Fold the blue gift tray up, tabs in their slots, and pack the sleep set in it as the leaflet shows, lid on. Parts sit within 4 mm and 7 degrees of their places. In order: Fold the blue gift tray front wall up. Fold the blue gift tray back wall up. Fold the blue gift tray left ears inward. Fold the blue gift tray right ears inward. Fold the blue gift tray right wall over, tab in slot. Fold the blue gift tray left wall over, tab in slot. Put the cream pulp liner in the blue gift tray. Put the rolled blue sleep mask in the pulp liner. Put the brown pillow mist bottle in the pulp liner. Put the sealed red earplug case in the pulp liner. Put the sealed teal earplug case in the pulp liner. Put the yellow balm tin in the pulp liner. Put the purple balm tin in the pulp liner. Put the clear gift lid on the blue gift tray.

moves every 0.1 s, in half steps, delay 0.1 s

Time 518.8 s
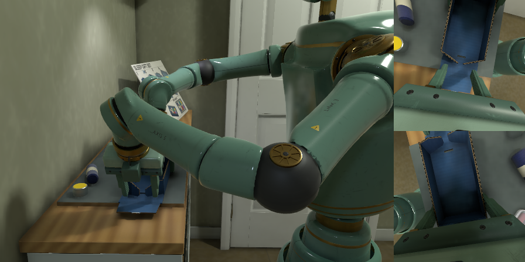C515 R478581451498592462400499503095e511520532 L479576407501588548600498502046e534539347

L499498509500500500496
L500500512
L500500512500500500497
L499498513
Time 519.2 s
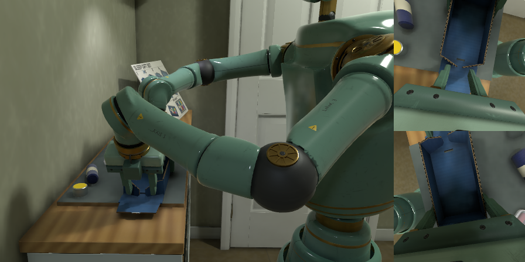C515 R478581451498592462400499503095e511520532 L479575409501588548600498502039e534539348

L500498514
L501498517
L500500519
L501500517
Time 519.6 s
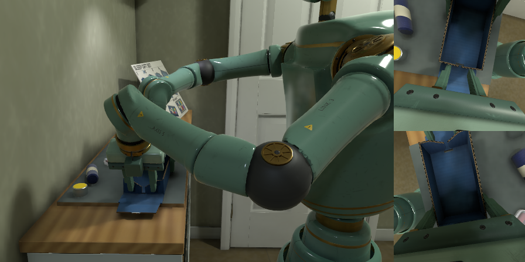C515 R478581451498592462400499503095e511521532 L479575412501588548600498502039e533539349

L501500517e497508512
L501500517
L499502516500500500504
L500502512
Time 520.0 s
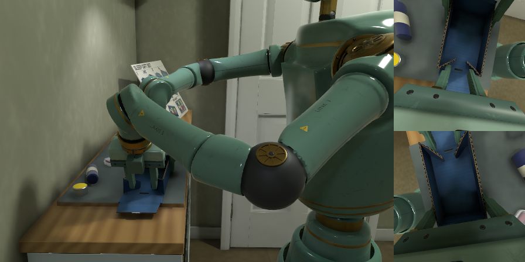C515 R478581451498592462400499503095e511520532 L479575416501588548600498502039e531540352

L501500510500500500505
L502500508
L500500507502500501506
hold
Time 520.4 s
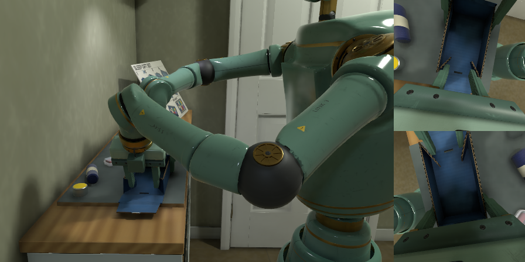C515 R478581451498592462400499503095e511520532 L479575417501588548600498502052e531540353

L500500504500500500506
hold
L501500503501500498503
hold
